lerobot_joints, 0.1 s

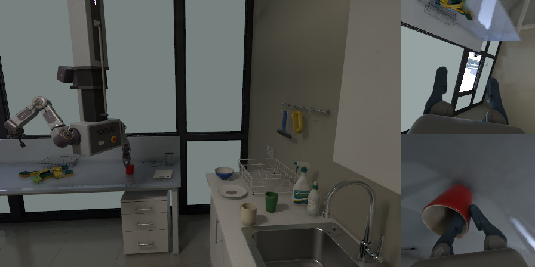R joints 83 49 -9 62 -15 -23 -26, 264 -548 841, 0 0 -100, 29 96 0, 3. L joints 147 -3 -39 114 -69 21 -34, 494 248 1278, 85 -40 -34, 42 91 0, 72. Torso joints 628. Base. Camera -1335 1181 1628, 41 -89 -20, -91 -42 0
{"right_j1.pos": 83.4, "right_j2.pos": 49.3, "right_j3.pos": -8.5, "right_j4.pos": 61.9, "right_j5.pos": -14.8, "right_j6.pos": -22.9, "right_j7.pos": -25.7, "right_grip.pos": 4, "left_j1.pos": 147.2, "left_j2.pos": -2.7, "left_j3.pos": -38.9, "left_j4.pos": 114.2, "left_j5.pos": -68.9, "left_j6.pos": 21.3, "left_j7.pos": -33.8, "left_grip.pos": 100, "t1.pos": 628.2, "forward.pos": 0.0, "left.pos": 0.0, "turn_left.pos": 0.0}

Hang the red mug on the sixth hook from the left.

{"right_j1.pos": 95.2, "right_j2.pos": 49.1, "right_j3.pos": -16.4, "right_j4.pos": 70.3, "right_j5.pos": -13.4, "right_j6.pos": -22.6, "right_j7.pos": -27.8, "right_grip.pos": 0, "left_j1.pos": 147.2, "left_j2.pos": -2.7, "left_j3.pos": -38.9, "left_j4.pos": 114.2, "left_j5.pos": -68.9, "left_j6.pos": 21.3, "left_j7.pos": -33.8, "left_grip.pos": 100, "t1.pos": 628.4, "forward.pos": 0.0, "left.pos": 0.0, "turn_left.pos": 0.0}
